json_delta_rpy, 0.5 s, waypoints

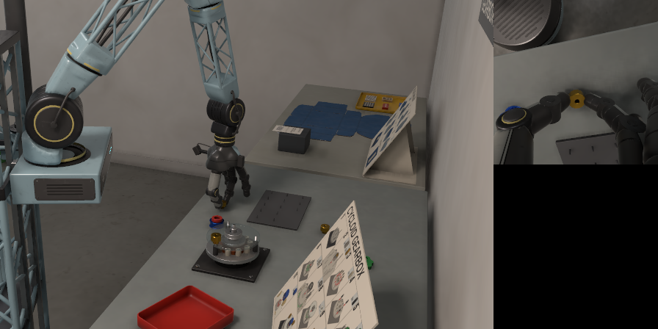R 495 151 30, 0 0 -100, 60 80 0, 18, tips 0 -20 175, 30 94 176, 0 21 180, -30 94 176. Camera 334 -1448 792, 13 92 -37, 99 -12 5

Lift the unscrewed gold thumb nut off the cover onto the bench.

{"arm": {"position": {"x": 0.0, "y": 0.1, "z": -1.9}, "rotation": {"roll": 0.0, "pitch": 0.0, "yaw": -0.5}, "grip": 0.18, "thumb": {"thumb_x": 0.0, "thumb_y": -6.9, "thumb_z": 0.4}, "index": {"index_x": 0.0, "index_y": 2.0, "index_z": -1.0}, "middle": {"middle_x": 0.0, "middle_y": 5.8, "middle_z": 0.3}, "ring": {"ring_x": 0.0, "ring_y": 2.0, "ring_z": -1.0}}}
